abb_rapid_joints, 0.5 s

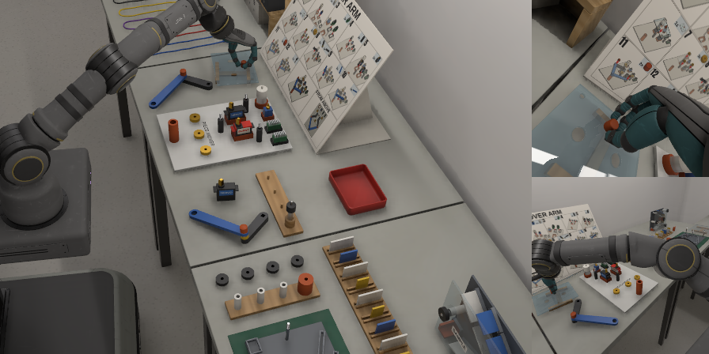R joints -22 56 42 47 -67 67 65, 582 345 31, 0 0 -100, 100 -9 0, 10, tips 13 27 104, 20 55 105, 4 44 105. Torso joints 346. Camera 353 -1159 1134, 14 69 -71, 99 -16 4
MoveAbsJ [-22.1,56.4,42.4,46.6,-67.3,67.1,64.5], vmax, fine, tool0;
g_MoveTo 9.8;
Set_thumb [12.8,27.1,104.1];
Set_index [19.8,55.0,105.3];
Set_middle [4.1,43.9,105.1];
Set_torso [346.0];

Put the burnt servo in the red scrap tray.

g_MoveTo 37.4;
Set_thumb [12.8,14.1,104.1];
Set_index [18.0,64.2,105.4];
Set_middle [4.0,64.6,105.2];
